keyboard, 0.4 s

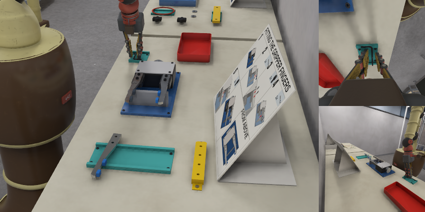R -104 661 1563, 4 95 31, -99 0 13, 22. Base. Camera 691, -1 50 86, 100 1 0

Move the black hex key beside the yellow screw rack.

> f3 w1
